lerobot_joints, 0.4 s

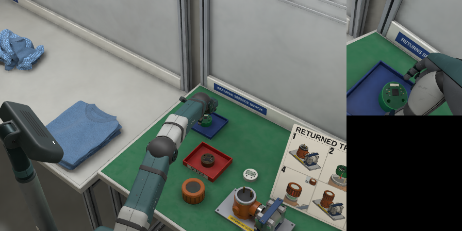R joints -18 59 51 31 19, 793 268 48, -1 20 -98, 100 5 0, 49, tips 15 3 124, 15 90 125, 6 44 74. Torso joints 611. Base. Camera -387 -685 1570, 51 49 -71, 66 -75 -5
{"j1.pos": -18.2, "j2.pos": 59.1, "j3.pos": 51.0, "j4.pos": 31.5, "j5.pos": 19.0, "grip.pos": 51, "thumb_x.pos": 15.0, "thumb_y.pos": 2.8, "thumb_z.pos": 124.5, "index_x.pos": 15.0, "index_y.pos": 90.5, "index_z.pos": 125.4, "middle_x.pos": 6.1, "middle_y.pos": 43.7, "middle_z.pos": 74.3, "t1.pos": 611.4, "forward.pos": 0.0, "left.pos": 0.0, "turn_left.pos": 0.0}

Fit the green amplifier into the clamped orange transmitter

{"j1.pos": -17.7, "j2.pos": 55.7, "j3.pos": 60.7, "j4.pos": 20.8, "j5.pos": 35.0, "grip.pos": 51, "thumb_x.pos": 15.0, "thumb_y.pos": 2.9, "thumb_z.pos": 124.5, "index_x.pos": 15.1, "index_y.pos": 90.5, "index_z.pos": 125.4, "middle_x.pos": 6.1, "middle_y.pos": 43.7, "middle_z.pos": 74.4, "t1.pos": 611.4, "forward.pos": 0.0, "left.pos": 0.0, "turn_left.pos": 0.0}
